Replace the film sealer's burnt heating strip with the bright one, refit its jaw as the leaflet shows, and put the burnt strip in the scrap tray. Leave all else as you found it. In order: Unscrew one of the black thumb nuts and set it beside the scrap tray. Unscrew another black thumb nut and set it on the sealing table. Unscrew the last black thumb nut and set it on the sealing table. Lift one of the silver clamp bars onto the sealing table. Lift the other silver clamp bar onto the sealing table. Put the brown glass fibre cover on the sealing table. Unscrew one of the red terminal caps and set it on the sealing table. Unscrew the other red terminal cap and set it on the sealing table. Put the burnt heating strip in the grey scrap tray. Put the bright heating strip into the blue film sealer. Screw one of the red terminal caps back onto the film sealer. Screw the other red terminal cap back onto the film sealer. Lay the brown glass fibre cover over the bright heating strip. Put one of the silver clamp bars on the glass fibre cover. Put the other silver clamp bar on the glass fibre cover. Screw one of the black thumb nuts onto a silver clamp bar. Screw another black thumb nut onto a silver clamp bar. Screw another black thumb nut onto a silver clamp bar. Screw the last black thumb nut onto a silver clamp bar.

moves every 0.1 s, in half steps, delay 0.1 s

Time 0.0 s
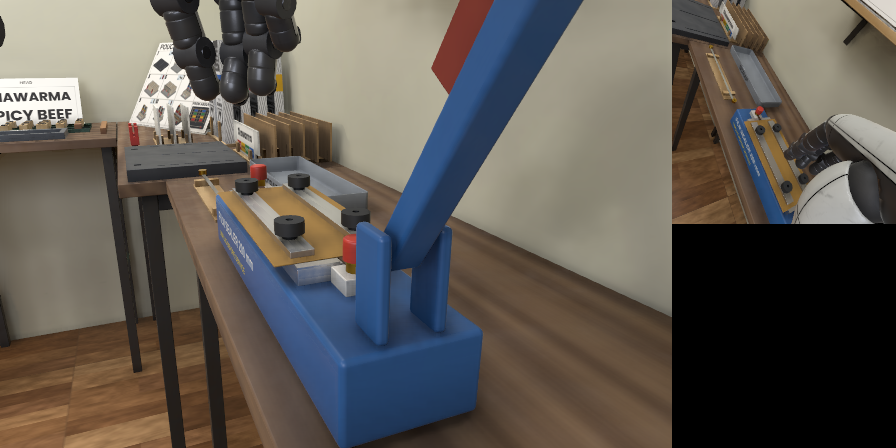C517 R468493323508600498547498588136t521485675i530648677m506649678r482650673l460647646e406428204

hold
E510501
E535504
E567508
E593511
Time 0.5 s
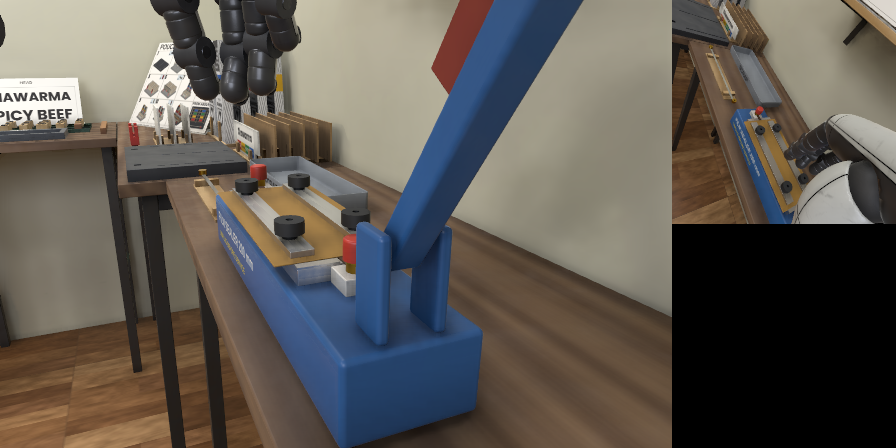C517 R468493323508600498547498588136t521485675i530648677m506649678r482650673l460647646e406428204

E602512
E589511
E559507
hold
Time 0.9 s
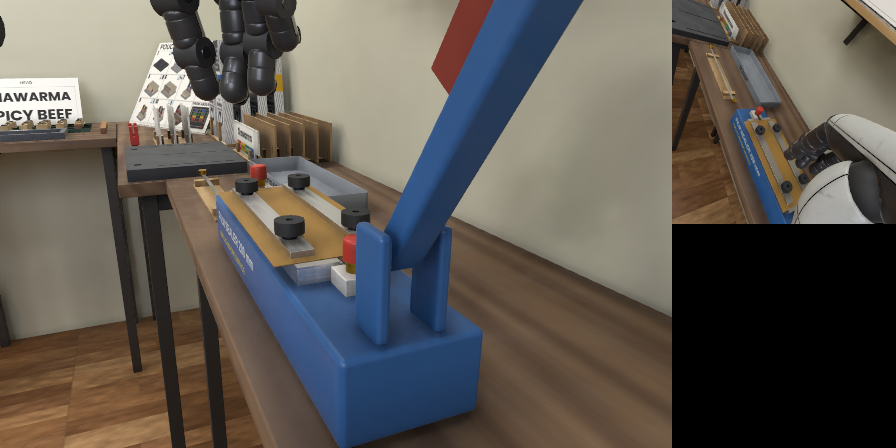C517 R468494323508600498547498588136t521485675i530648677m506649678r482650673l460647646e406428204

hold
hold
hold
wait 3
B501503497
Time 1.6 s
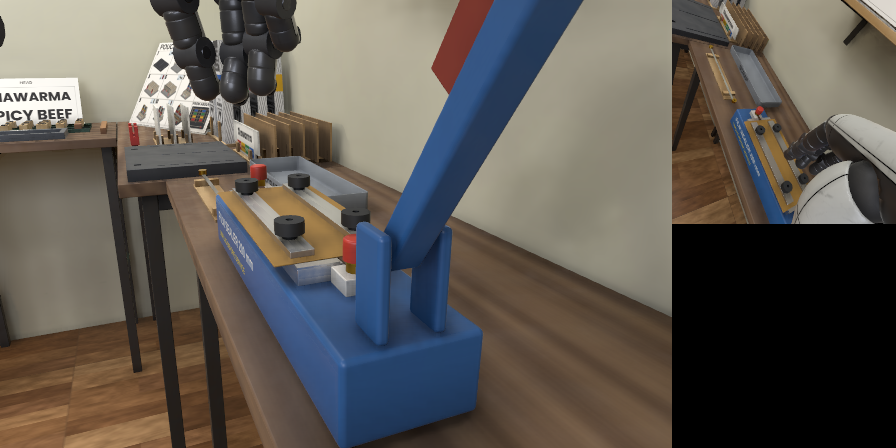C517 R468494323508600498547498588136t521485675i530648677m506649678r482650673l460647646e406428204

B504510493
B507518487
R498500501 B509525482
B512532476
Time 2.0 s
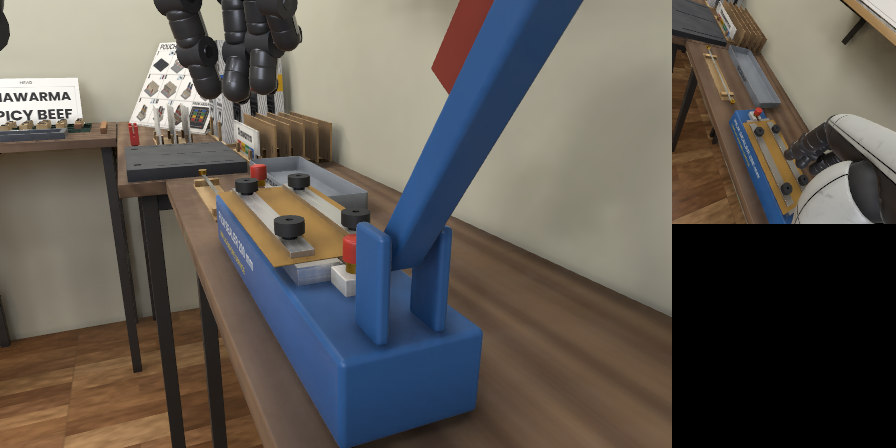C517 R468493325507600498549498587136t521485675i530648677m506649678r482650673l460647646e403428207

B515538471
R499500503 B518544466
B520549462
B522555458
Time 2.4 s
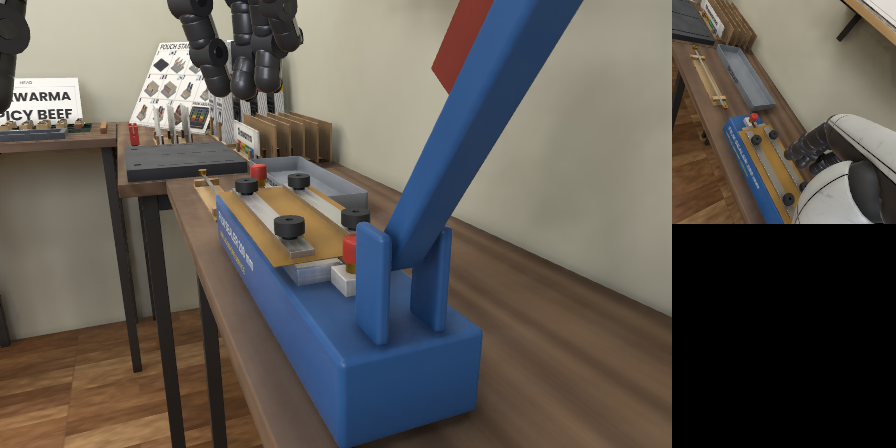C517 R467493333507600497556498583136t521485675i530648677m506649678r482650673l460647646e393428220

B524559455
B525561454
B526563452
B527566449
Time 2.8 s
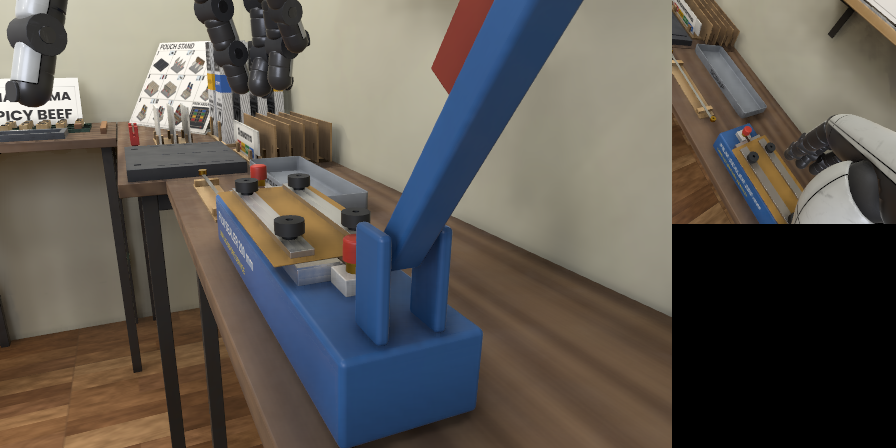C517 R467493345507600496566498575136t521485675i530648677m506649678r482650673l460647646e379428244

B527565450
B527565450
B527565450
B526564451
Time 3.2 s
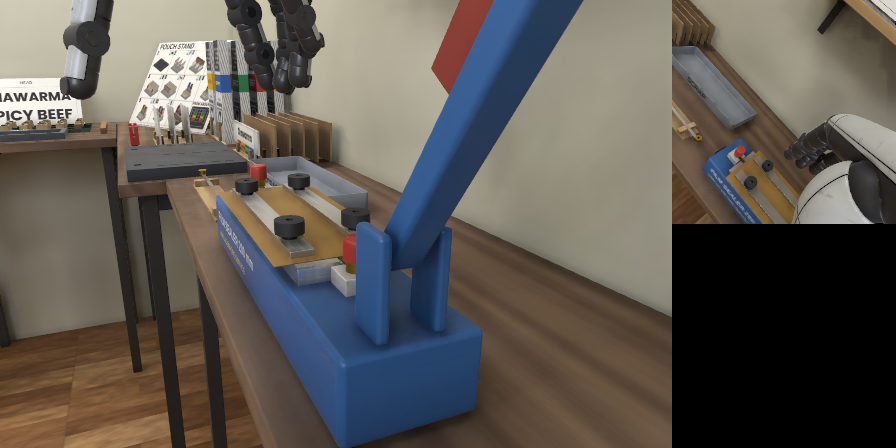C517 R469493359506600495577498564136t521485675i530648677m506649678r482650673l460647646e367428272

B524561454
B523557456
B521551460
B519546464
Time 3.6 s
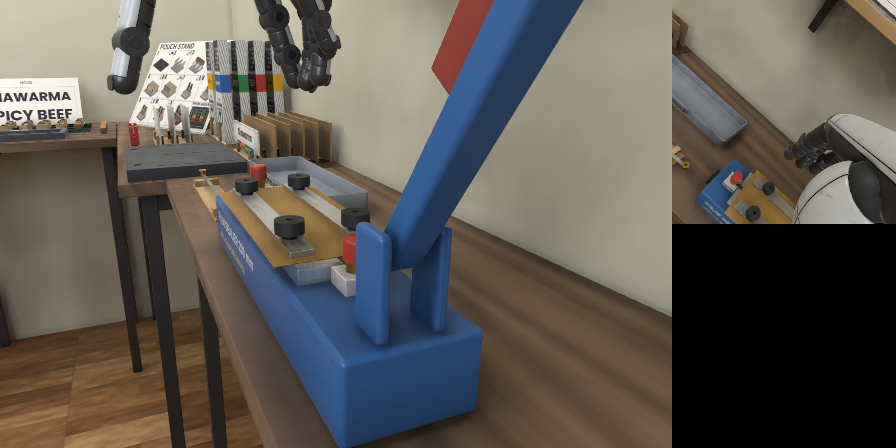C517 R473494372506600494585498552136t521485675i530648677m506649678r482650673l460647646e359428300

B516542468
B514536473
B511528479
B508521484
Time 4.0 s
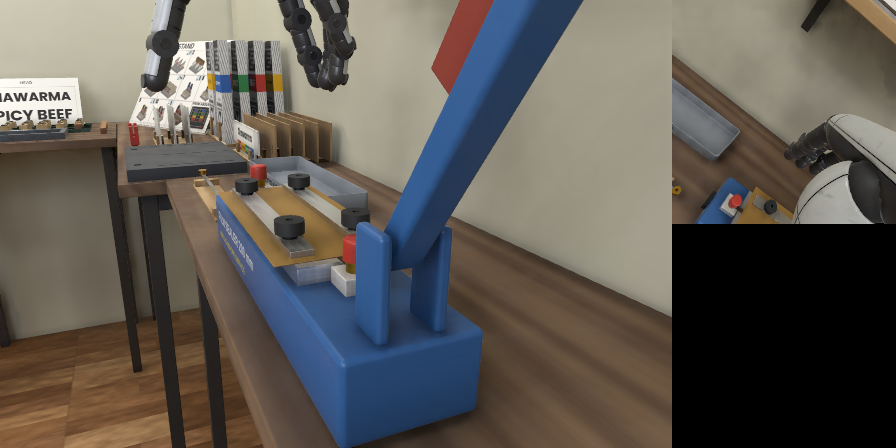C517 R477494380505600494590498544136t521485675i530648677m506649678r482650673l460647646e357428320

B505514489
hold
hold
hold
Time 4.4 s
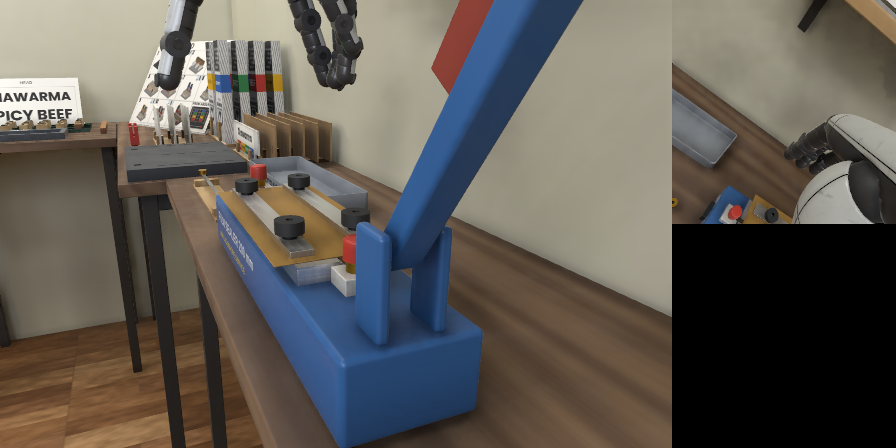C517 R479494383505600494591498540136t521485675i530648677m506649678r482650673l460647646e356428327

hold
hold
E495504
E476516
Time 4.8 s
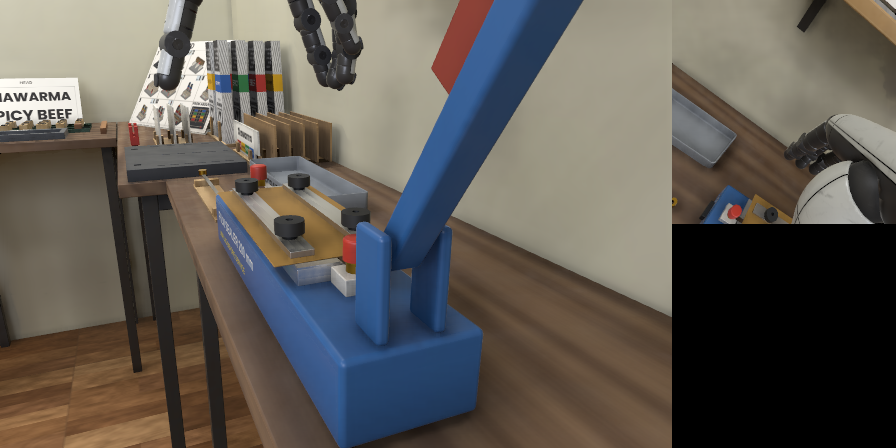C517 R479494382505600494591498541136t521485675i530648677m506649678r482650673l460647646e356428327

E453532
E440540
E449534
hold
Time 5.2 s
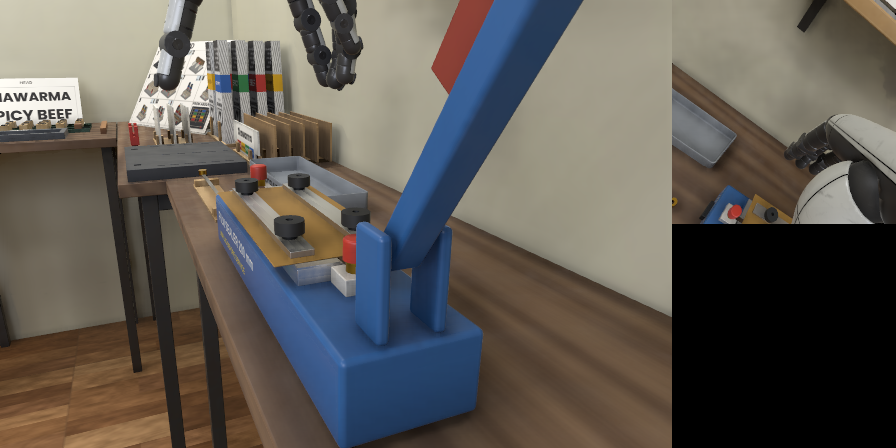C517 R479494382505600494591498541136t521485675i530648677m506649678r482650673l460647646e356428327

hold
hold
hold
hold
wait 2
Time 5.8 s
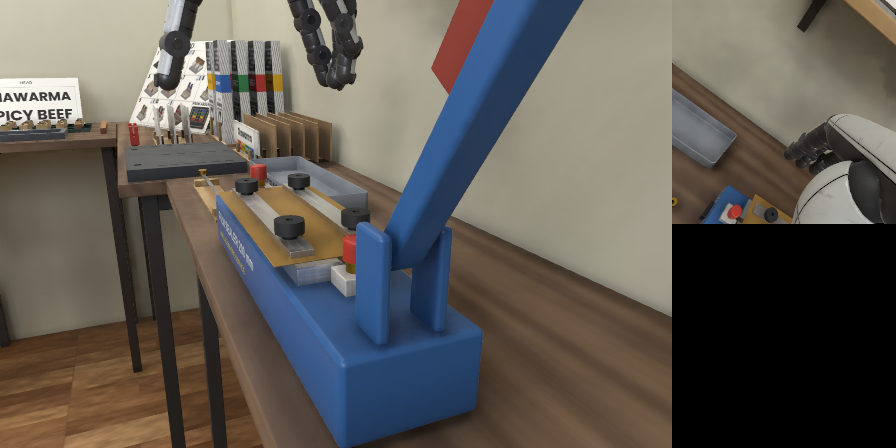C517 R479494382505600494591498541136t521485675i530648677m506649678r482650673l460647646e356428327

Ri499500500m500497500
Ri497500500m500473498r500485502l500497502
Ri494500500m501438479r501441491l502469509
Ri493500499m502425446r502417458l509424494
Rm503449441r503434425l510416453
